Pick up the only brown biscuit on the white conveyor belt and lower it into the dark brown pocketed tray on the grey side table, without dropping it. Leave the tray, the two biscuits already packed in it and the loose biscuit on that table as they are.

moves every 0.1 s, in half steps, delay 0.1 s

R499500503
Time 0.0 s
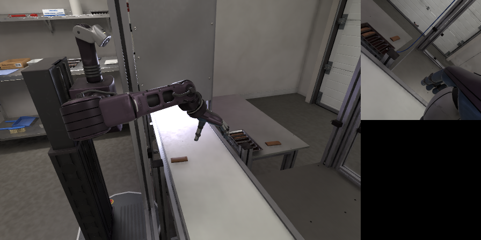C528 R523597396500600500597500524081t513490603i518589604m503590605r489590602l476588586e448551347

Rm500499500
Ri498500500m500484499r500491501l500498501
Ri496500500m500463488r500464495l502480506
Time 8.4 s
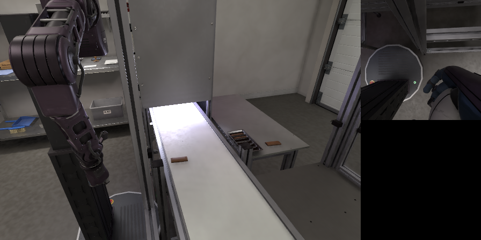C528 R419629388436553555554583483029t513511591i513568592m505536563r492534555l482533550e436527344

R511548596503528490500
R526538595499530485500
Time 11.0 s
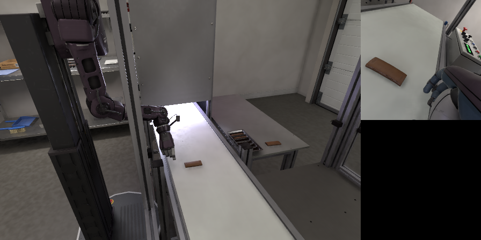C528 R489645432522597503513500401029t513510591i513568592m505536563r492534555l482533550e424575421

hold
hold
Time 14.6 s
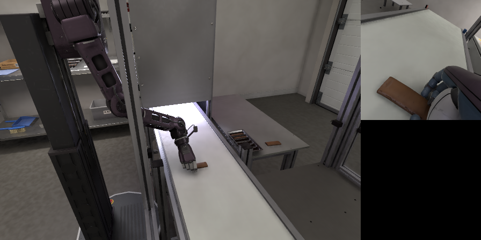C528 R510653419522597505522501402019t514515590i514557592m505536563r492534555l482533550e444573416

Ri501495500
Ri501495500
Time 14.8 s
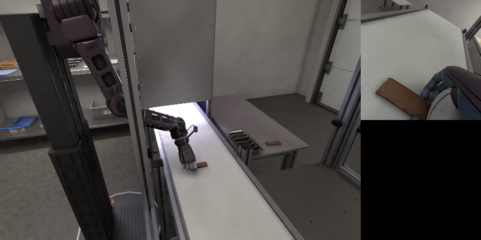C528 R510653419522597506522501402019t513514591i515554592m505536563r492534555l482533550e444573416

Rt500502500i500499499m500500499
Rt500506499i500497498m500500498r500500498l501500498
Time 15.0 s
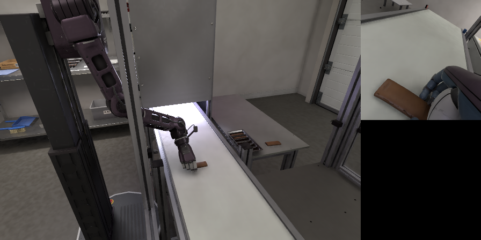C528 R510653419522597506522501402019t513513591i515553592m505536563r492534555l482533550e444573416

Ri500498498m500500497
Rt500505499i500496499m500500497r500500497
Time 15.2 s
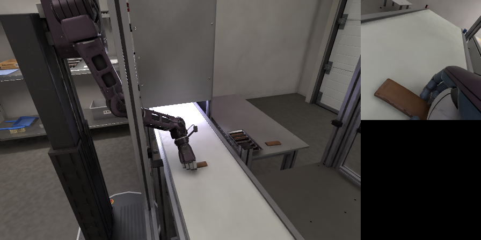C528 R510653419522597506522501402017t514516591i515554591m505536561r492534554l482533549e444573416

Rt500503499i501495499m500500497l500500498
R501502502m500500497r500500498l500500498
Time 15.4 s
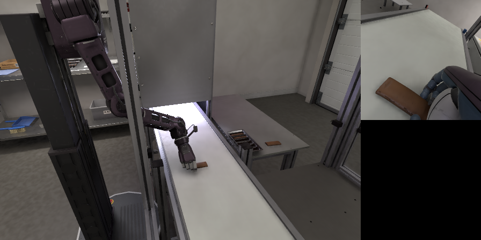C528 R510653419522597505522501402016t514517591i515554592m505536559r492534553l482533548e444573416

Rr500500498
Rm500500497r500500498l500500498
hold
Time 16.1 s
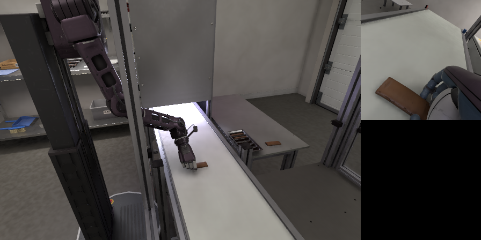C528 R510653419522597505522500402016t514517591i515554592m505536555r492534549l482534544e444573416

R503486503r500501499
R507478508t499501499i500496499
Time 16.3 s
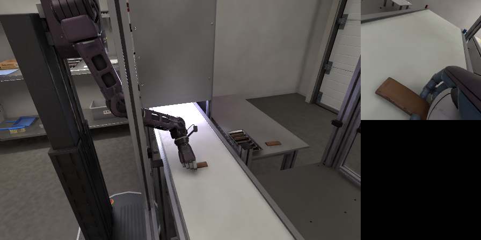C528 R510652419522597505522501402016t514517591i515554592m505537555r492534549l482534544e443573416

R510470516497500499500t499500499i500497499m500500501r500501500l500500501
R517460530497502499500m500500502r500500501
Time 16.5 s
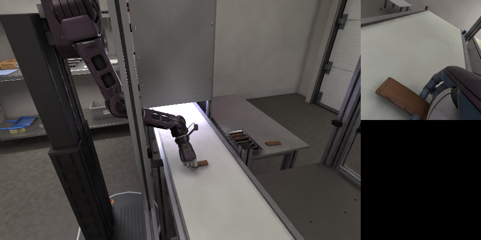C528 R511649420522597505522500402016t514517591i514554592m505537554r492535549l482534544e443573416

R526454542i501496498r500500502
R538448557497502499500i501497498
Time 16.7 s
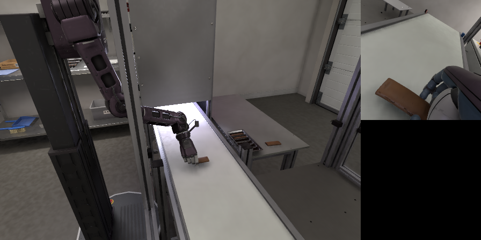C528 R513645424522597504521499402017t513516591i514554592m505537556r492535549l482534545e444573419

R548446568497502497500
R553446575497502497500
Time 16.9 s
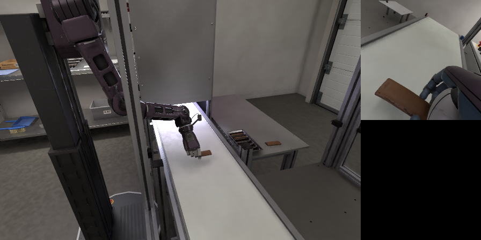C528 R518639430523597503521498402017t513516591i515554592m505537556r492535550l482534545e448571424

R554446572499502496500
R556444567501502496500e546466562
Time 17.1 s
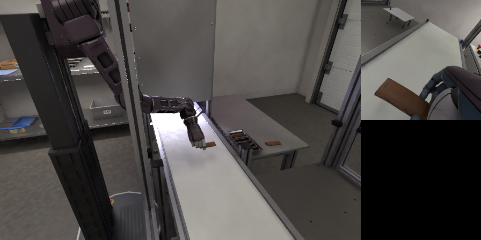C528 R524634437524597502520497402017t513516591i515554592m505537556r492535550l482534545e454568430

R558440560502500495500e543462559
R559434551504496494500e538464546
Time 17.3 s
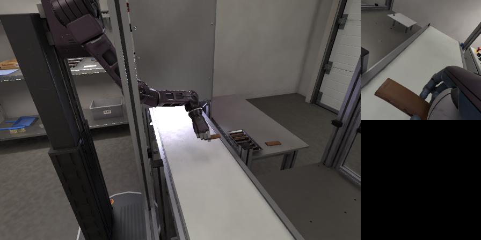C528 R530628444526597503519497402017t513516591i515554592m505537556r492535550l482534545e459564436

R561428540505494492500e534470530
R563422526507494491500e530476519
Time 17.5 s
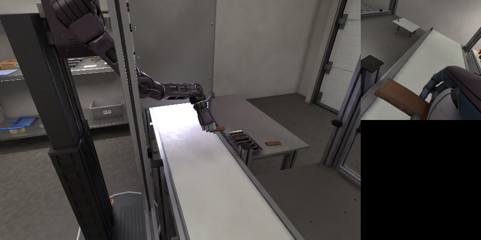C528 R537620449528596505521499402017t513516591i515554592m505537556r492535550l482534545e462560440

R560420514509494490500e527480509
R560418506509492490500e527482503
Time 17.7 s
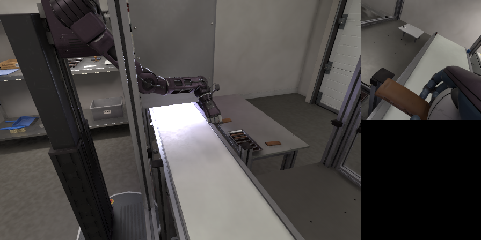C528 R544612452531595508523501403017t513516591i515554592m505537556r492535550l482534545e465558441

R560416502510492492500e530478502
R559416500508494493500e536472504
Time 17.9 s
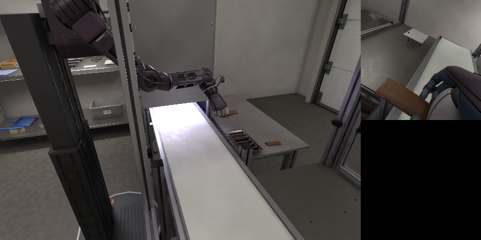C528 R550604452533593512526503403017t513516591i515554592m505537556r492535550l482534545e468556441

R560414502508496493500e539462509
R558416507505496496500e546450515
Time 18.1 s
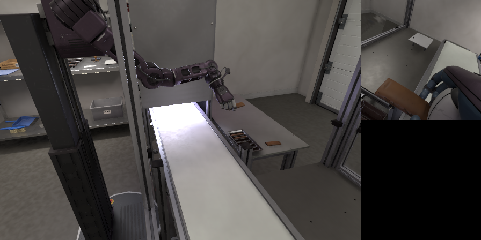C528 R557594452535592516528506404017t513516591i515554592m505537556r492535550l482534545e473552442

R556416514503498497500e551438518
R556414518e553428517
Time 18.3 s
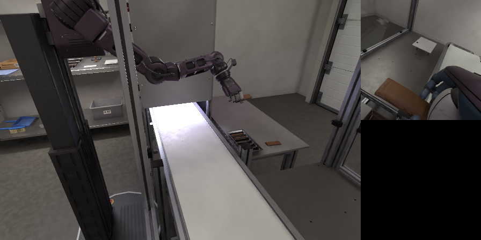C528 R563586453536592518529508405017t513516591i515554592m505537556r492535550l482534545e478545444

R552414520e556418514
R544420520e549416506
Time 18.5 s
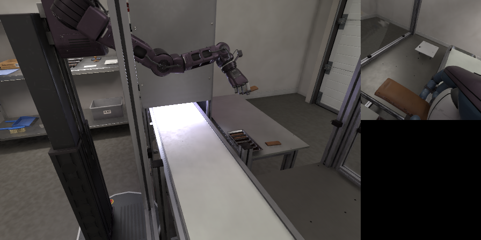C528 R570577455537591519529508405017t513516591i515554592m505537556r492535550l482534545e484537445

R532432518
R522446513
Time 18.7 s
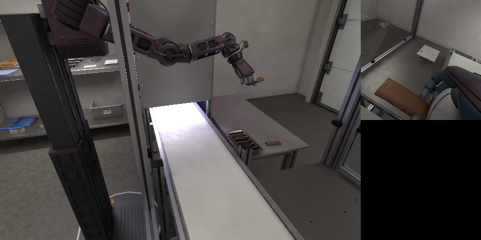C528 R574569457537591518529507405017t513516591i515554592m505537556r492535550l482534545e488528446

R514460510502498499500t501501499m500500501l501499501
R506478506
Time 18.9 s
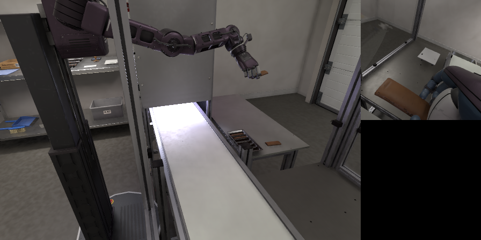C528 R577564458537591518529508405017t513516591i515554592m505537556r492535550l482534545e490523446

hold
hold
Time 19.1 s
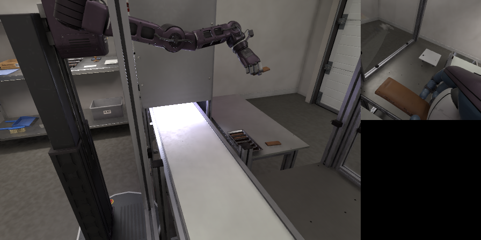C528 R577562459536591519530508405017t514516590i515554592m505537557r492535551l482533546e491522446

hold
hold
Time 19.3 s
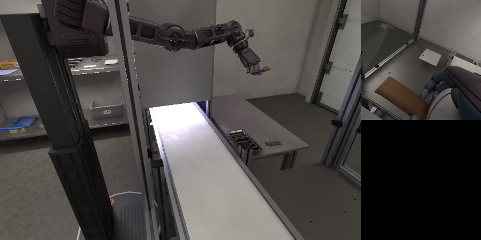C528 R577562459537591519530508405017t514516590i515554592m505537557r492535551l482533546e491522446

hold
R494498500
hold
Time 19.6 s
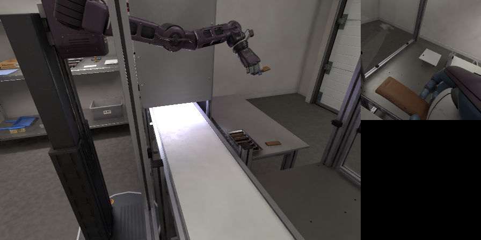C528 R577562459537591519530508405017t514516590i515554592m505537557r492535551l482533546e491523446

hold
hold
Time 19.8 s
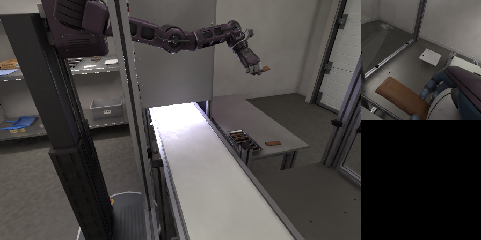C528 R577562459537591519530508405017t514516590i515554592m505537557r492535551l482533546e490523446

hold
R498504501e503502497
R498512501e503510497
R496520501e502520499
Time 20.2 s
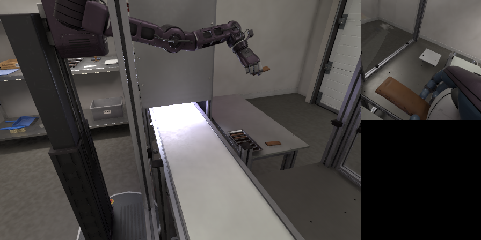C528 R577563459537591519530508405017t514516590i515554592m505537557r492535551l482533546e491524446

R496526501e500528500
R496534501e500534500
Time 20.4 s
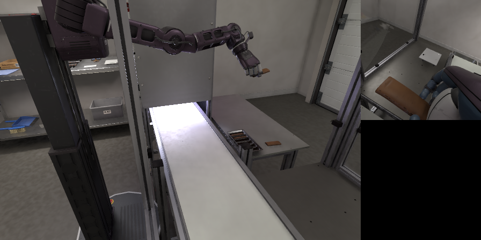C528 R577566459537591519530508405017t514516590i515554592m505537557r492535551l482533546e491527446

R498540501e500536500
R498546501e502538499
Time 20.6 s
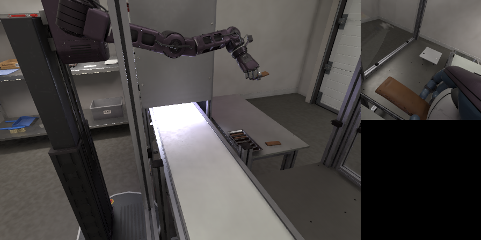C528 R577570459537591519530508405017t514516590i515554592m505537557r492535551l482533546e491531446

R496546501e502540499
R496540501e500538500
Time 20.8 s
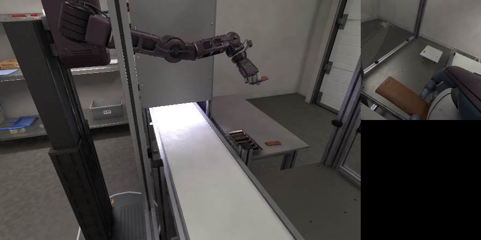C528 R577575459536591519530508405017t514516590i515554592m505537557r492535551l482533546e491535446

R496534501e501536502
R496534501e501534502
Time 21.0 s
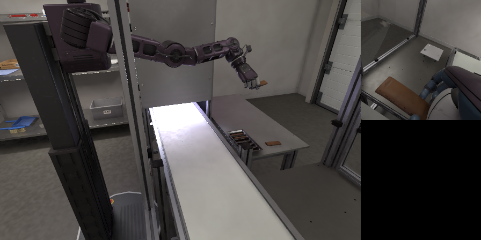C528 R577579459537591519530508405017t514516590i515554592m505537557r492535551l482533546e491539446

R498530501e502532499
R498534501e502536499
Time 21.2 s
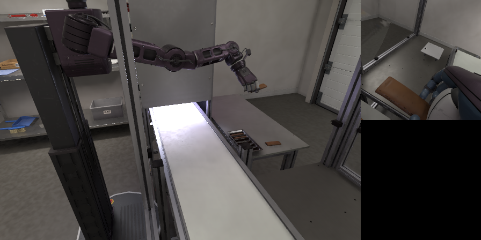C528 R577583459536591519530508405017t514516590i515554592m505537557r492535551l482533546e491543446

R498538501e500538500
R496540501e500540500
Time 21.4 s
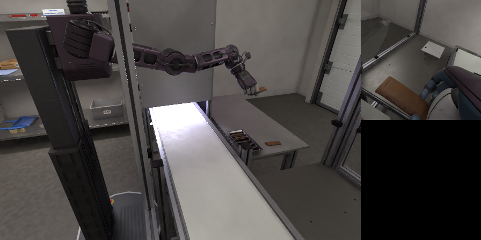C528 R577587459537591519530508405017t514516590i515554592m505537557r492535551l482533546e491547446

R496536501e500538500
R496536501e500536500
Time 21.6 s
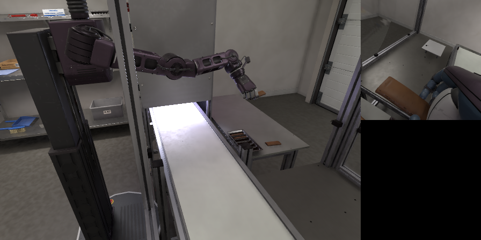C528 R577591459537591519530508405017t514516590i515554592m505537557r492535551l482533546e491551446

R496534501e501536502
R498534501e500536500
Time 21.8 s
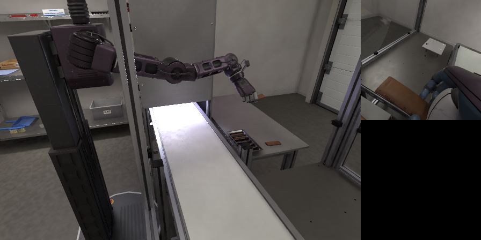C528 R577595459537591519530508405017t514516590i515554592m505537557r492535551l482533546e491555446

R498536501e502536499
R498536501e502536499
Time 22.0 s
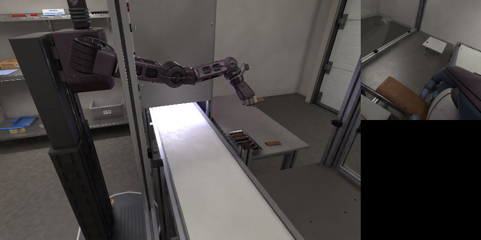C528 R577599459537591519530508405017t514516590i515554592m505537557r492535551l482533546e491559446

R496536501e500538500
R496534501e500538500
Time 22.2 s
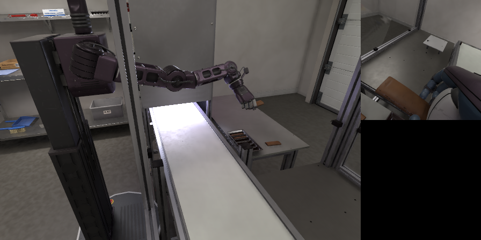C528 R577603459537591519530508405017t514516590i515554592m505537557r492535551l482533546e491563446

R498536501e500536500
R498538501e500538500
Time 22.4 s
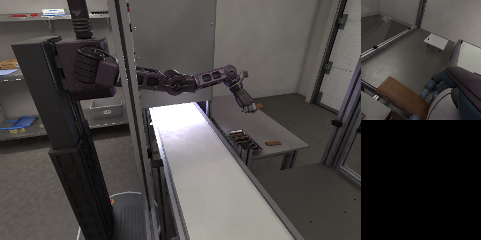C528 R577607459537591519530508405017t514516590i515554592m505537557r492535551l482533546e491567446

R496538501e500540500
R496534501e500538500
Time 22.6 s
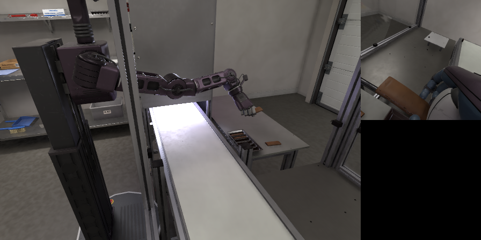C528 R577611459537591519530508405017t514516590i515554592m505537557r492535551l482533546e491571446

R498534501e500536500
R498538501e502536499
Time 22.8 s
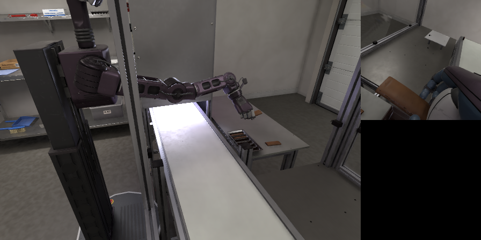C528 R577615459537591519530508405017t514516590i515554592m505537557r492535551l482533546e491575446

R498536501e500538500
R498536501e500538500
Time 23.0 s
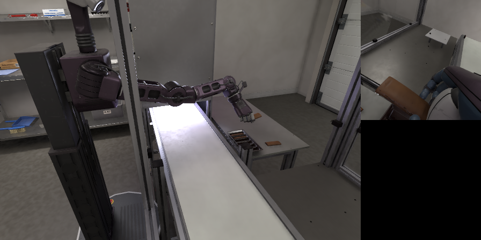C528 R577620459537591519530508405017t514516590i515554592m505537557r492535551l482533546e491579446

R496536501e500540500
R496536501e500538500
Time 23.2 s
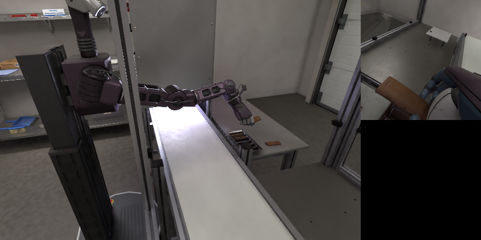C528 R577624459537591519530508405017t514516590i515554592m505537557r492535551l482533546e491584446

R498538501e500536500
R498540501e500538500
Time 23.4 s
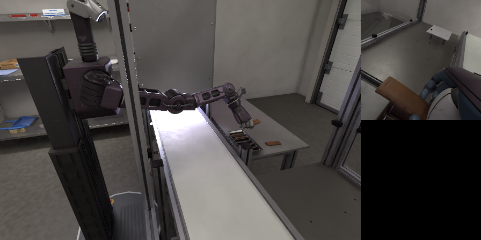C528 R577628459537591519530508405017t514516590i515554592m505537557r492535551l482533546e491588446

R498538501e500540500
R496538501t499501499e500540500
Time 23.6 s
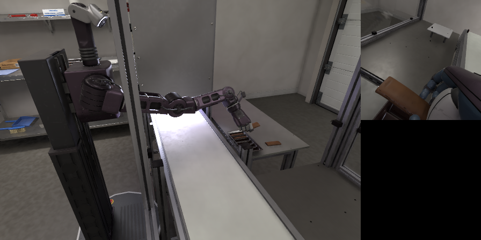C528 R577632459537591519530508405017t514516590i515554592m505537557r492535551l482533546e491592446

R496536501e500538500
R498534501e500536500
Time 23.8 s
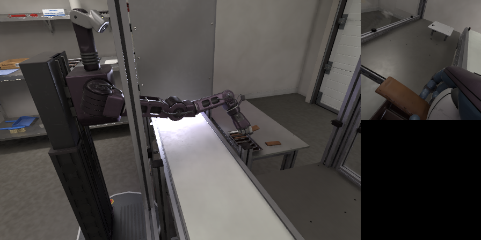C528 R577636459537591519530508405017t514516590i515554592m505537557r492535551l482533546e491596446

R498536501e500538500
R498538501e500538500
